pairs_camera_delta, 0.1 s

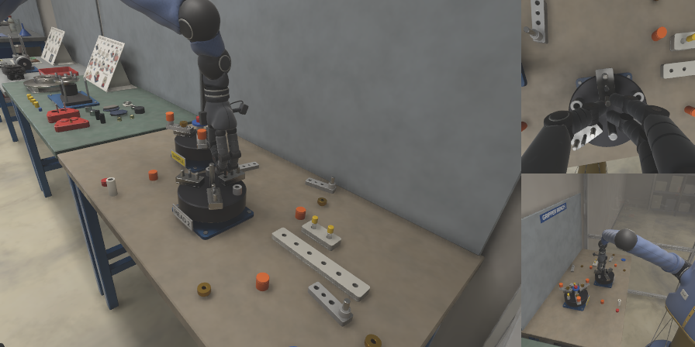R -102 -22 861, 2 89 45, 53 37 -76, 0, tips 0 -13 176, 15 11 178, -15 8 177. Base. Camera 540, 5 -88 -48

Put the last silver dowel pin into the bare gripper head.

position x=+0 y=+7 z=+2 rotation rx=+0.2 ry=+0.2 rz=-0.2 thumb thumb_x=+0 thumb_y=+3 thumb_z=-1 index index_x=+0 index_y=-5 index_z=-2 middle middle_x=+0 middle_y=+0 middle_z=+0 | base forward=+0 left=+0 turn_left=+0.0
